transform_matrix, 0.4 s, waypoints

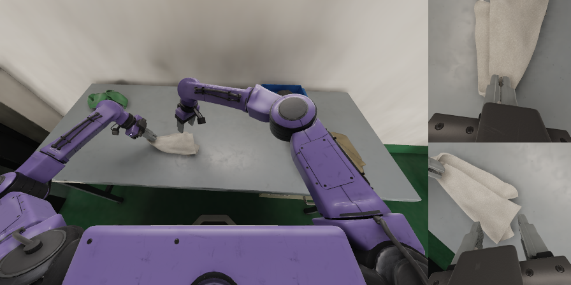R 548 134 928, 0 24 -97, 77 -62 -15, 57. L 525 304 867, 2 -47 -88, -100 -4 0, 5. Base. Head 0 57. Camera 119 1 1452, 54 0 -84, 0 -100 0
right matrix: 0.634 0.773 0.004 0.548 0.750 -0.616 0.242 0.134 0.190 -0.150 -0.970 0.928; gripper: 0.057
left matrix: 0.030 -0.999 0.019 0.525 -0.882 -0.036 -0.470 0.304 0.471 -0.002 -0.882 0.867; gripper: 0.005
base: 0.000 0.000 0.000
head: 0.000 1.000

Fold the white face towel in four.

right matrix: 0.825 0.560 -0.080 0.555 0.541 -0.741 0.399 0.106 0.164 -0.372 -0.914 0.917; gripper: 0.052
left matrix: 0.030 -0.999 0.018 0.525 -0.882 -0.035 -0.469 0.303 0.469 -0.002 -0.883 0.867; gripper: 0.007
